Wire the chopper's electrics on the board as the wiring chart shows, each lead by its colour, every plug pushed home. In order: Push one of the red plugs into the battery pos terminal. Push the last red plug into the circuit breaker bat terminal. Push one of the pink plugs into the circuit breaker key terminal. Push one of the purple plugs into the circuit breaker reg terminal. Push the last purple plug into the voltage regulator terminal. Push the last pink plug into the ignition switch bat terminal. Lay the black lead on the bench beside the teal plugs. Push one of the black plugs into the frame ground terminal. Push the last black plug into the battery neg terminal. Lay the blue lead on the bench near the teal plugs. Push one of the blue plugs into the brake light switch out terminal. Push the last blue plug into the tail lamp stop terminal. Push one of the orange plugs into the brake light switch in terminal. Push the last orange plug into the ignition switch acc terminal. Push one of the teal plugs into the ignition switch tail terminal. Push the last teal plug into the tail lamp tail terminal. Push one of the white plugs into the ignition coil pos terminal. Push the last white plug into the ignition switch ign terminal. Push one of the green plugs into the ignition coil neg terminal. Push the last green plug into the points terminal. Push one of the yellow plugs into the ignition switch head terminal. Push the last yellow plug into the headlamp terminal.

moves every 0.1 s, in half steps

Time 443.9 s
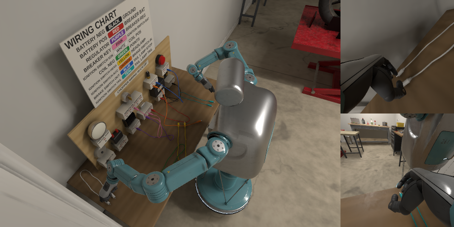C551 R559757511548583529542508410011t518529606i518566607m506544574e585694537 L401772331504600497560500580010t518471606i518435608m506456574e473696317

R478532422497506505500
R475530423497506505500
R469526424495506504500e446508488
R463524423495506504500
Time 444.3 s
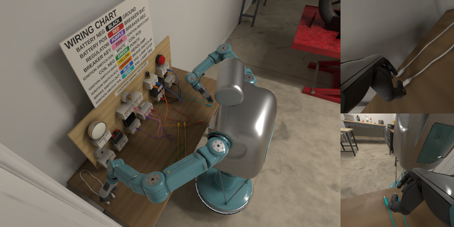C551 R553764494547585526538507408011t518529606i518566607m506544574e575697535 L401772331504600497560500580010t518471606i518435608m506456574e473697317

R459524422495506504500 L500500500
R460524421493506503500
R457522426494506501500
R452520430494508501500
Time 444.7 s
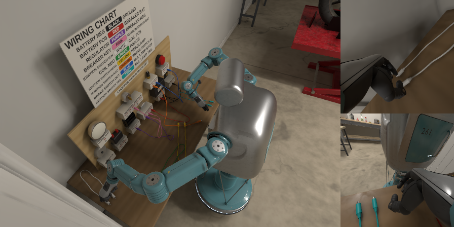C551 R545769478546586522535505406011t518529606i518566607m506544574e561701529 L401772331504600497560500580010t518471606i518435608m506456574e473697316

R449518426494508501500
R450516424494506501500
R453514428494506501500
R456512438496506502500
